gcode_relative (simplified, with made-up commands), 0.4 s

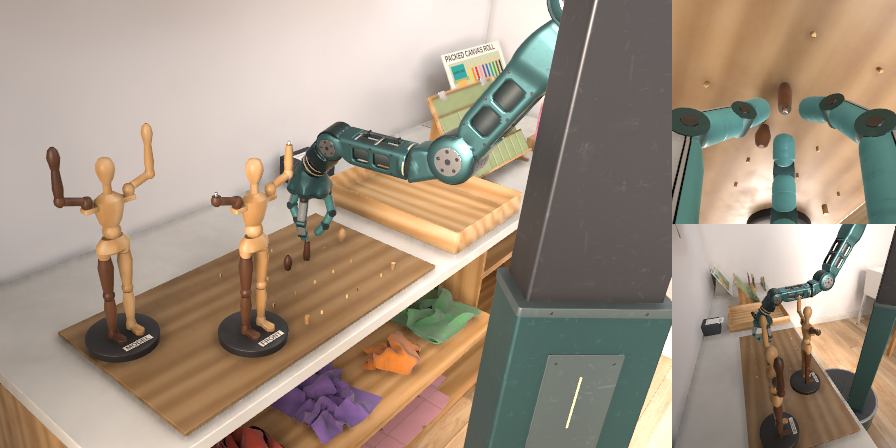R 395 387 87, 0 0 -100, -75 -66 0, 27, tips 0 -21 152, 19 11 153, -19 11 152. Base. Camera -921 451 785, 88 -9 -46, -7 -100 6

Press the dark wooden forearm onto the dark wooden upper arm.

G91 G1 X-1.3 Y1.3 Z-35.5 A0.0 B0.0 C0.0 S26.8
